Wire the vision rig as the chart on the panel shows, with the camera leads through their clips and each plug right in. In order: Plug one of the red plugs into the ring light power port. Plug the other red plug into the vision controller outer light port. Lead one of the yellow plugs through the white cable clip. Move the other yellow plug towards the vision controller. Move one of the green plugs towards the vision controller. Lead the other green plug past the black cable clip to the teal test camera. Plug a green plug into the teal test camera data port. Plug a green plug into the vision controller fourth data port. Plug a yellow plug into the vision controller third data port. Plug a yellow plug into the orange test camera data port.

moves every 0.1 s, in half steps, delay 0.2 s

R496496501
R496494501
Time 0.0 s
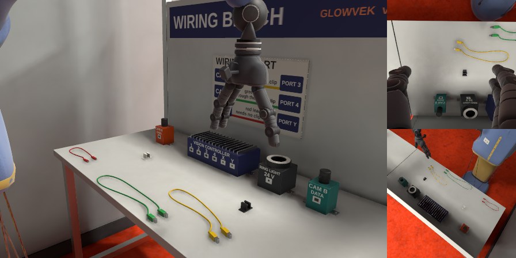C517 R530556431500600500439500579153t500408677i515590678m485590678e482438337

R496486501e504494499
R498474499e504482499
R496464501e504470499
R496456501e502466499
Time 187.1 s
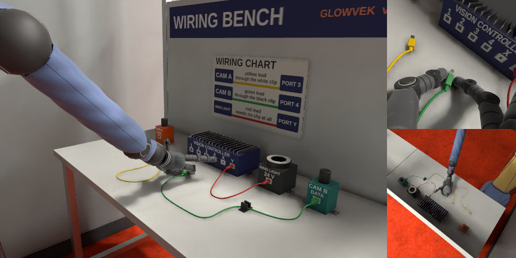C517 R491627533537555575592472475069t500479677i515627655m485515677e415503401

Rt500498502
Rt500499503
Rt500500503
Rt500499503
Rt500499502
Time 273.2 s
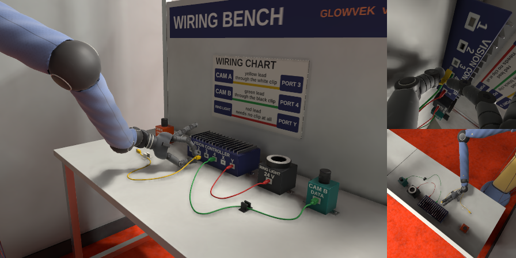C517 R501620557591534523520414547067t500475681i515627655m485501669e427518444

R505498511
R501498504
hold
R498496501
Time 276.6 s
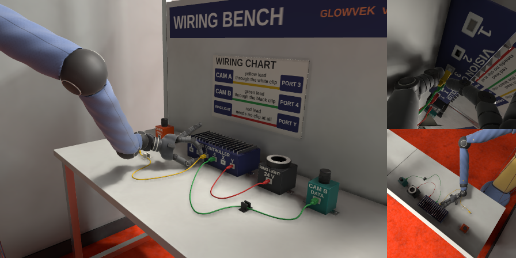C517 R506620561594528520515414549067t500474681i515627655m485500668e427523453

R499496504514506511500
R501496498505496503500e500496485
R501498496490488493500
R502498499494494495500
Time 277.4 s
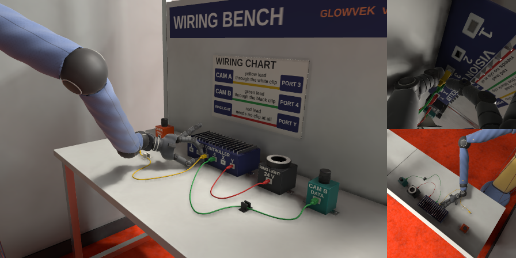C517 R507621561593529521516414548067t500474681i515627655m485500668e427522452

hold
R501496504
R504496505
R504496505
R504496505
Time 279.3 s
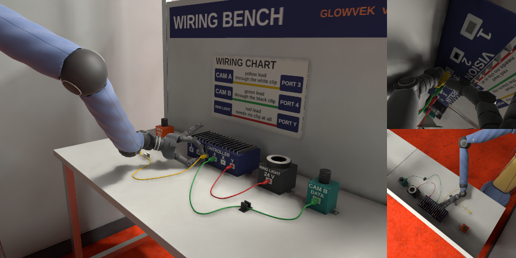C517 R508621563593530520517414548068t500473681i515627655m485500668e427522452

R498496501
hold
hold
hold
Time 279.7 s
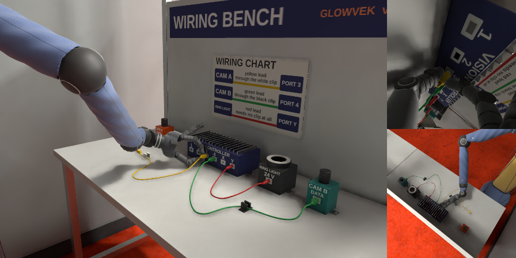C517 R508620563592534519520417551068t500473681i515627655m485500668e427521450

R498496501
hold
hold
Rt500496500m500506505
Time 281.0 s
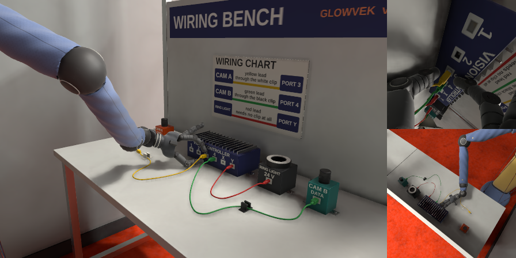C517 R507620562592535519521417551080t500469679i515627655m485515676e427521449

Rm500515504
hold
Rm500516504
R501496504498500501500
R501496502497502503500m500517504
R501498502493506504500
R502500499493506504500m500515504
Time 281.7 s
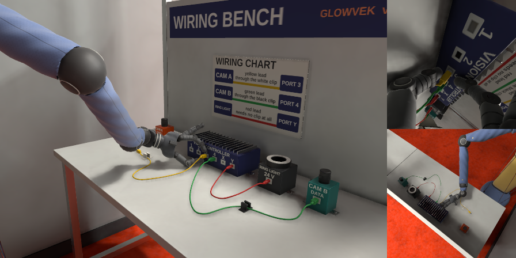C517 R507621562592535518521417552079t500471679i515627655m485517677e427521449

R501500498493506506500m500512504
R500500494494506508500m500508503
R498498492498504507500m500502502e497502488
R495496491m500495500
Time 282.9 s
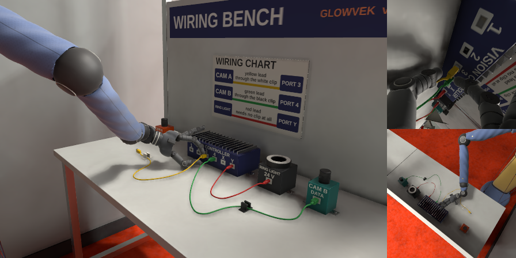C517 R505621558590543511531421554079t500471679i515627655m485516678e426521445

hold
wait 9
Rt500515497m500482492
Rt500514497m500481491
Rm500482491
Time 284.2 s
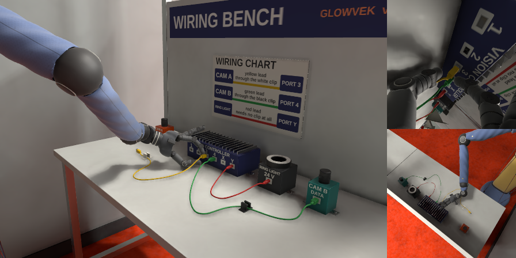C517 R505621558590543511531421554078t500471679i515627655m485516678e426521445

Rt500506498m500482490
hold
Rm500483490
Rt500511497m500483490
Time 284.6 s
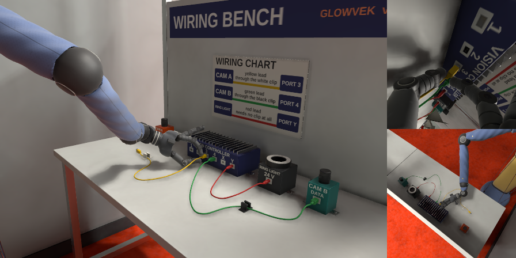C517 R505621558590542511531421554066t500478678i515627655m485505673e426521445

Rt500516495m500483490
Rt500522492
Rt500526489
Rt500527488
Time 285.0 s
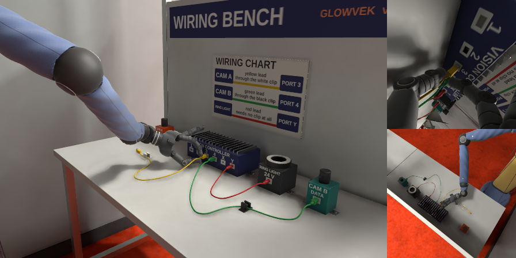C517 R505621558590542511530421554065t500479678i515627655m485504672e426521445

Rt500527486
hold
hold
R502498506
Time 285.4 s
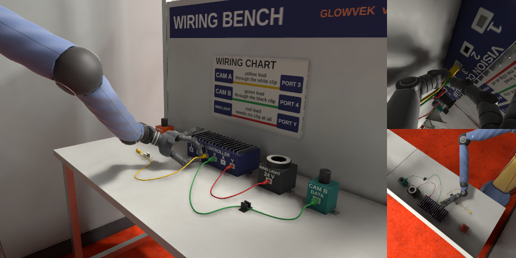C517 R504621558590542511530421554061t500484677i515627655m485507673e426521445

R502498508
R505500509
R506500513
R509500516
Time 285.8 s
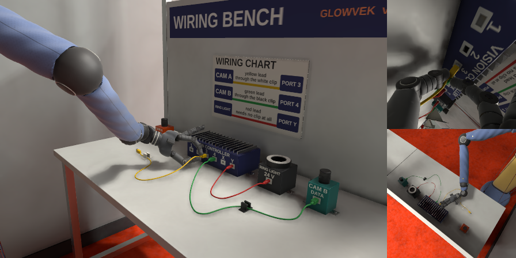C517 R505621558590542511530421553060t500485676i515627655m485508673e426521446

R511500518501498502500
R514498519t500498501
R516498520t500497502
R516498520t500499502
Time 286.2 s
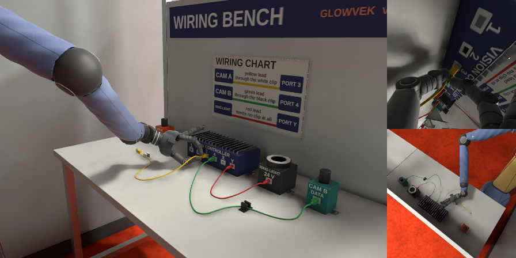C517 R505621558590542510530421553061t500484676i515627655m485507672e426522447

R510496512t500510499
R509498508t500521495
R508498506t500527490
hold
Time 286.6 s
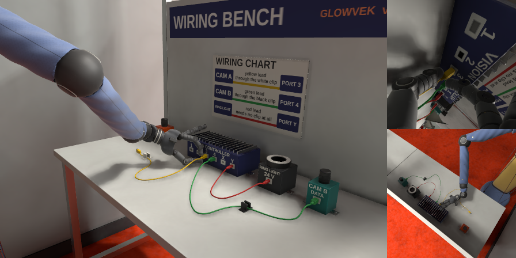C517 R506621561590543511531422554068t500472680i515627655m485498668e426523448

Rt500518493
Rt500523490
Rt500527489
R506498507t500529488
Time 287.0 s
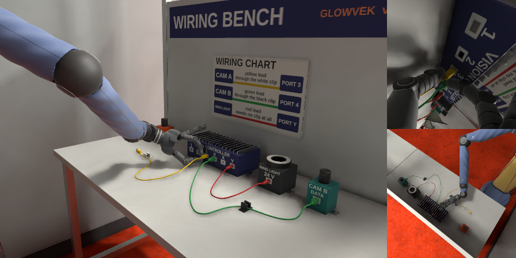C517 R506621561590543511531422554067t500475679i515627655m485501669e426523448

R501498502t500529487
R496496499500500500500
R498496499
hold
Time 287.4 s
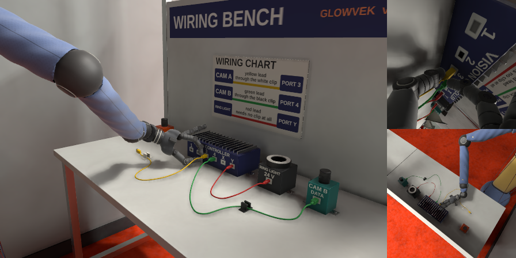C517 R506621561590543511531422554065t500478678i515627655m485503670e426523447

hold
Rt500486500m500513506
Rt500487498m500519507
Rt500488497m500519507
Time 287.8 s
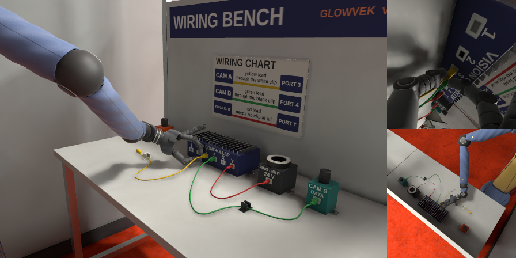C517 R506621561590543510531422554064t500479678i515627655m485504671e426523447

R496496499t500492499m500510504
Rt500501500m500498501
Rt500504501m500494500
Rt500506501m500494500
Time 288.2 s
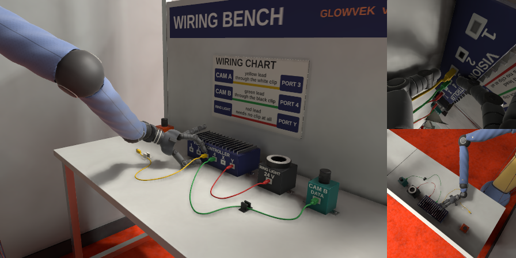C517 R506621561590543511531422554086t500466675i515627655m485522678e426523447

Rm500496500
hold
R498496501
hold
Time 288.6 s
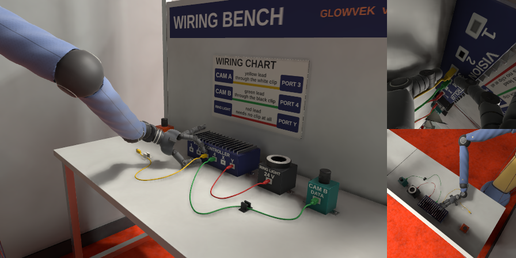C517 R506621561590543510531422554077t500472677i515627655m485515678e426523447

hold
R486490508
R473482516
R464470519
R460464514
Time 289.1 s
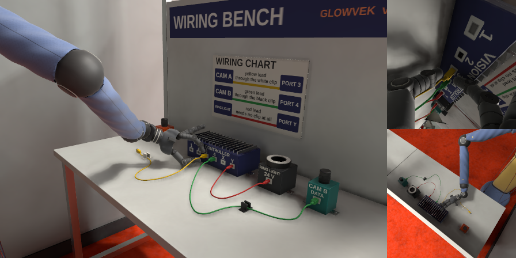C517 R504619562590543511531422554077t500472677i515627655m485515678e426523448

R473474506
hold
hold
hold
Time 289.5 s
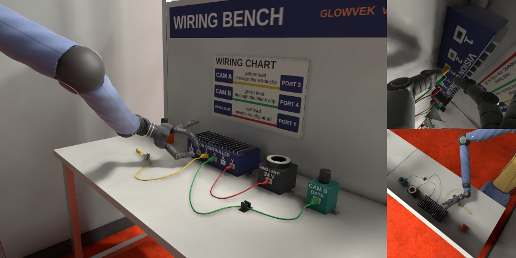C517 R498615564590543510531422554077t500472677i515627655m485515678e427521447

hold
hold
R497494503
Re501498504
hold
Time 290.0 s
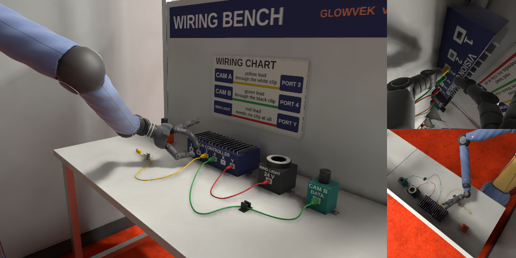C517 R499615564590543510531422554077t500472677i515627655m485515678e427521447

hold
hold
hold
B496501500
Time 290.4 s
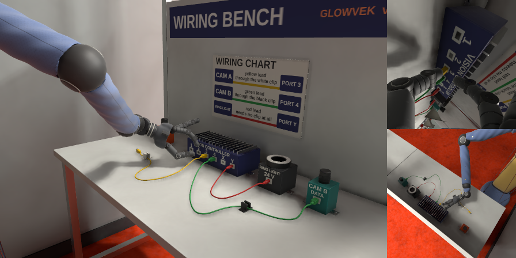C517 R499615565590543510531422554077t500472677i515627655m485515678e428520448

B484504500
B468507500
B457509500
R488486495501500498500 B454509501
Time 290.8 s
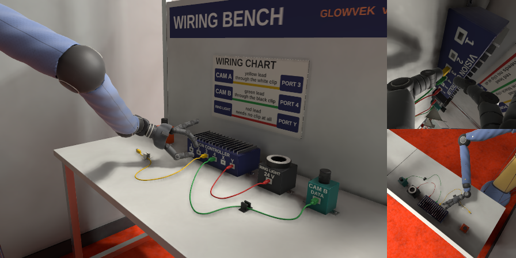C517 R495616563589543510532422554077t500472677i515627655m485515678e421519444

B458508501
B470506500
B486503500
hold
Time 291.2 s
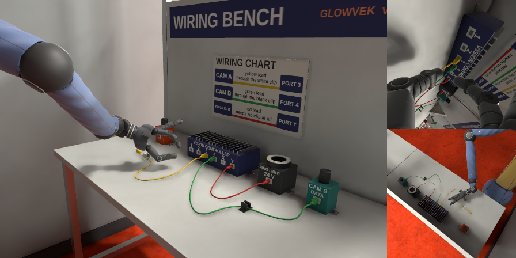C517 R477613553590542511530421553077t500472677i515627655m485515678e406520437

hold
hold
hold
hold
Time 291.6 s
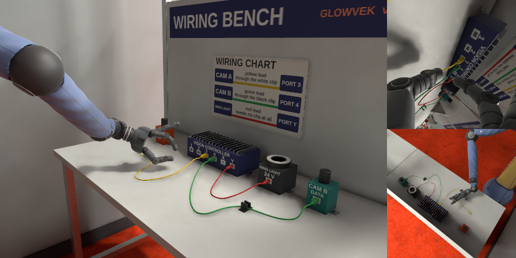C517 R477616553590543511531422554077t500472677i515627655m485515678e405520436

hold
hold
hold
R498498501503492512500
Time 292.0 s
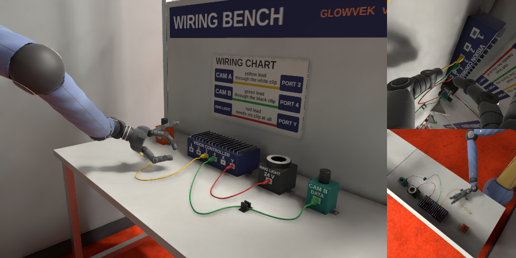C517 R476614552590542511531421553077t500472677i515627655m485515678e405520436

R498494499509484522500
R493490498511478530500
R485490506513474536500
R479494514514470540500e489486447
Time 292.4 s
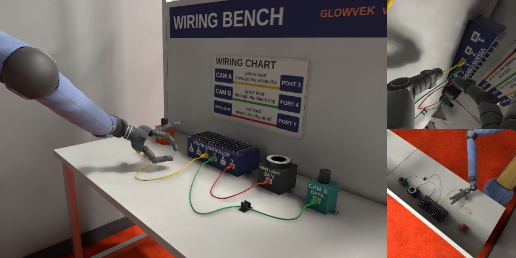C517 R476615554582553521536423553077t500472677i515627655m485515678e401522424

R464498533516466547500e499478469
R448500551516464556500e506482492
R434502561517462558500e512486513
R429500564514462556500
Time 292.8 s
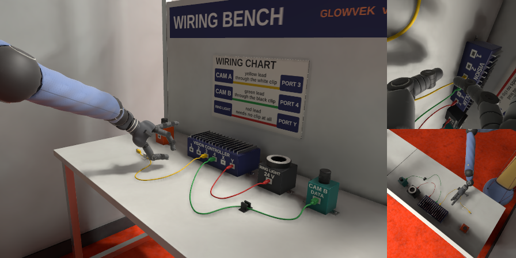C517 R470615559559570541546429554077t500472677i515627655m485515678e400519417

R427502565514464556500
R428502569514464556500
R435508563513460559500
R444506558514460561500
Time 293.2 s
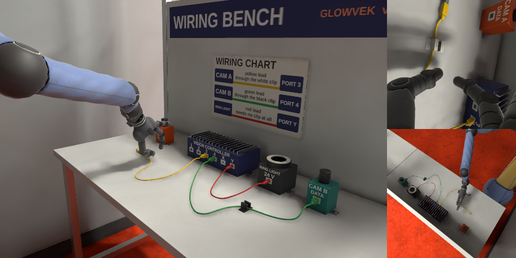C517 R454617573515579559556444561077t500472677i515627655m485515678e403520426

R457506546512464555500
R466506535510468547500
R473504529507472544500e520480661
R476504524505476538500e516470675
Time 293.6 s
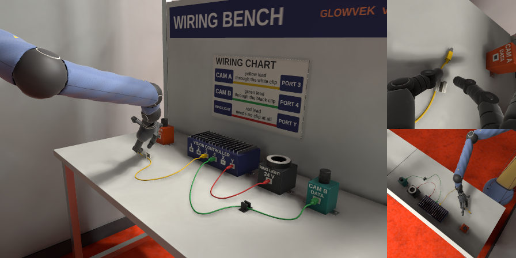C517 R442620585464568564557462573076t500472677i515627655m485515678e406523449

R483498520505480530500e507468675
R489494512503486518500e498474630
hold
R497494497
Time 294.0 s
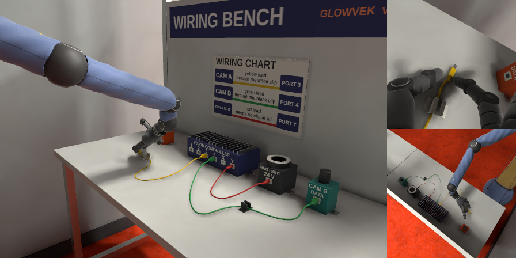C517 R438621589442555560554471579076t500472677i515627655m485515678e408517477

hold
hold
R485506519500494500500
R477514534500488500500
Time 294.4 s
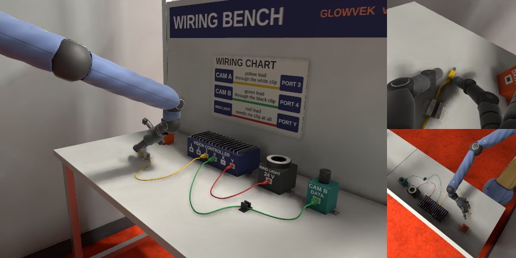C517 R438620589440555559553472580076t500472677i515627655m485515678e408517479

R478520533500490500500
R487518518498494499500
R488514503
R491508498499498498500
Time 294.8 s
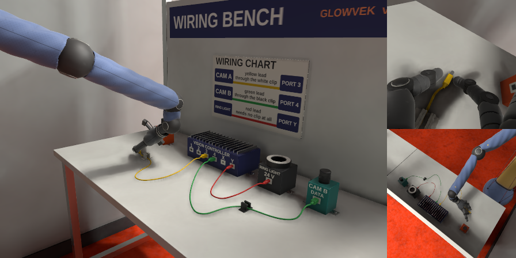C517 R436625595437554555548472583076t500472677i515627655m485515678e405516496

hold
R493500498
hold
hold
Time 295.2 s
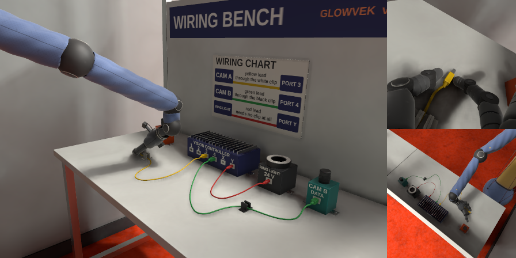C517 R435627595436555554547472584076t500472676i515627655m485515678e404516499

R494496500
hold
hold
R493498498
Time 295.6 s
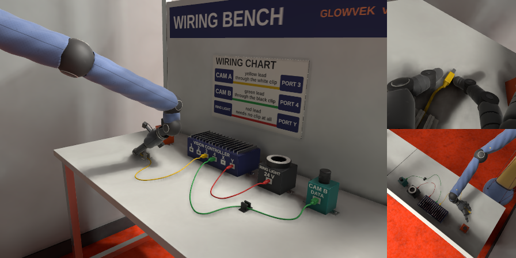C517 R435627595436555554547472584076t500472676i515627655m485515678e404516499

hold
hold
Rt500501500m500484492
Rt500510500
Rt500515499m500486492
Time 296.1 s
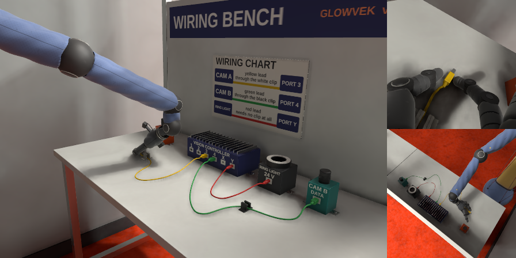C517 R435627595436555554547472584074t500473676i515627655m485511677e404516499

Rt500515499m500489492
Rt500516497m500485490
hold
Rt500511495
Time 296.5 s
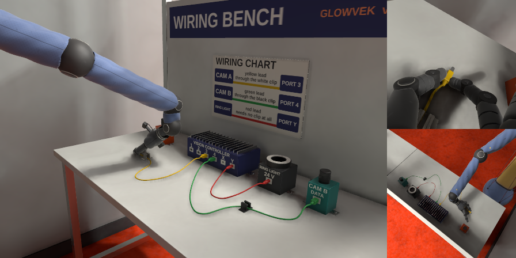C517 R436627595436555554547472584064t500480678i515627655m485506672e404516499

Rt500507494
Rt500501495
Rt500499495
hold
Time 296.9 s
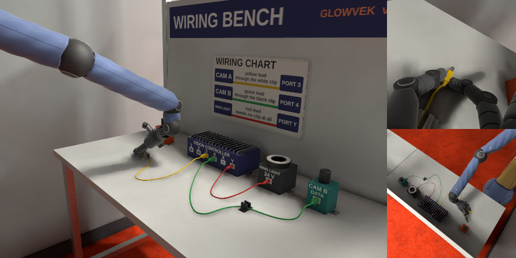C517 R436627595436555554547472584066t500478677i515627655m485504671e404516499

hold
hold
hold
R491496496
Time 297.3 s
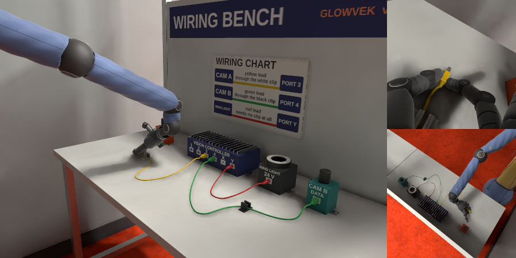C517 R436627595436555554547472584068t500473674i515627655m485499669e404516499

R488496495
hold
hold
hold
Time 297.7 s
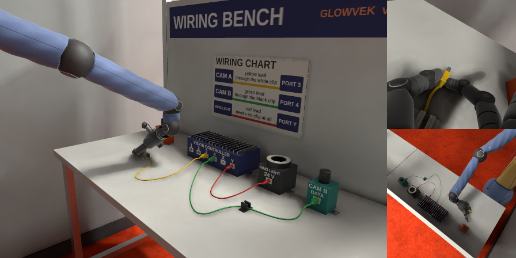C517 R435627594436555554547472584068t500472674i515627655m485499669e405517497

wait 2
R493494498
hold
R493496498
hold
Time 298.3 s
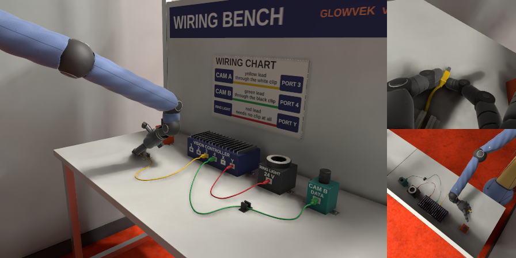C517 R435627594436555554547472584068t500472674i515627655m485499669e405516497

Rt500506502m500492493
Rt500510503m500488491
Rm500485489
Rm500484489
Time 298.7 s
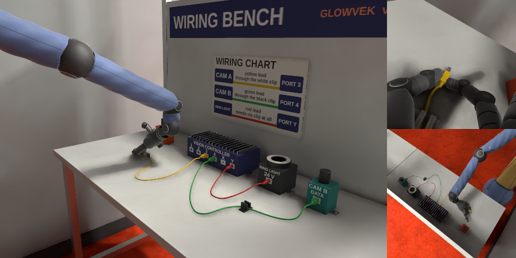C517 R435627594436555554547472584068t500473677i515627655m485500668e405516497

hold
hold
hold
hold
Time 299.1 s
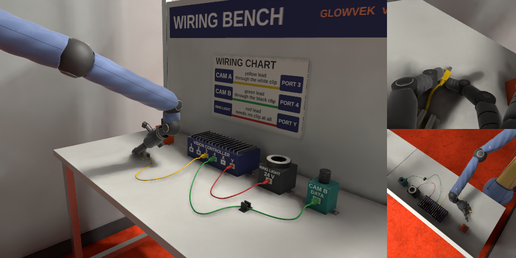C517 R435626594436555554547472584067t500474679i515627655m485500668e405516497

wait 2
R491498498
R489494499
R488488501501504498500
R488478501500508494500
